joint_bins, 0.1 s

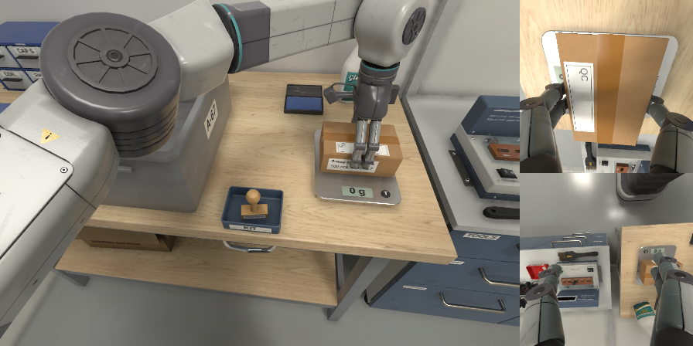R joints 151 66 -105 94 -69 116 120, 489 -362 296, 0 0 -100, 0 100 0, 126, tips 0 -75 146, 12 74 147, -12 74 147. L joints 120 -10 -115 40 -56 85 44, 650 -127 70, -4 -3 -100, 100 -1 -3, 93, tips 0 57 146, 12 -53 147, -12 -53 147. Torso joints 149. Camera 225 9 453, 64 11 -76, 13 -99 -4

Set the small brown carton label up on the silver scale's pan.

128 128 128 128 128 128 128 255 128 128 128 128 128 128 128 128 128 128 128 128 128 128 128 128 158 128 128 128 128 128 128 128 128 128 128
